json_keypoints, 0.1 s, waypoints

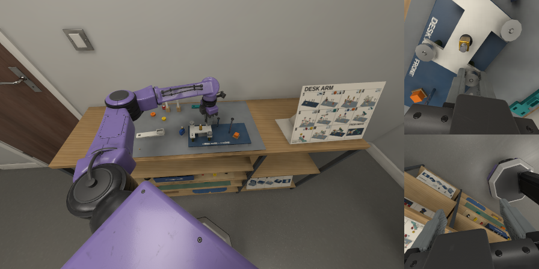R 391 -336 301, 0 0 -100, -99 10 0, 94. L 559 299 82, 0 0 -100, 48 88 0, 23. Base. Head 34 52. Camera 114 41 615, 52 35 -78, 56 -83 0
{"right": {"points": [391.3, -335.6, 421.0, 447.9, -341.7, 301.0, 334.5, -329.7, 301.1]}, "left": {"points": [558.8, 298.7, 202.4, 569.1, 317.4, 82.4, 548.3, 279.7, 82.5]}, "base": [0.0, 0.0, 0.000], "head": [0.589, 0.901]}

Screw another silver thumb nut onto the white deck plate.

{"right": {"points": [391.0, -335.5, 421.3, 447.5, -340.5, 301.2, 333.9, -330.3, 301.5]}, "left": {"points": [558.3, 299.1, 203.1, 571.7, 324.1, 83.0, 544.5, 273.9, 83.1]}, "base": [0.1, 0.0, 0.000], "head": [0.582, 0.899]}
